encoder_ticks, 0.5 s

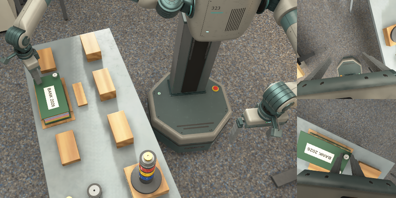R joints 60 115 -84 85 105 -69 -153, 191 -844 882, 0 0 -100, -86 -50 0, 31. L joints 85 6 -62 79 79 -115 70, 639 -27 1026, 0 0 -100, 0 -100 0, 128. Torso joints 656. Base. Camera 1058 -482 1986, -54 10 -84, 12 99 4
2727,3362,1088,3011,3246,1258,306,31,3015,2112,1337,2945,2946,736,2839,128,656,0,0,2048

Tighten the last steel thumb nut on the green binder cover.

2717,3359,1089,3006,3253,1262,401,0,3015,2111,1337,2944,2946,736,2839,128,656,0,0,2048
